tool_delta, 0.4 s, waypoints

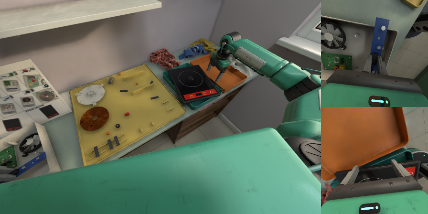R 349 474 576, 0 100 0, 26 0 -96, 100. L -546 457 10, 4 100 -5, 68 -7 -73, 17. Base. Camera 1360, 0 83 55, 100 0 0

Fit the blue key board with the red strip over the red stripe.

R500499500 L460527526499500499483 B500500500
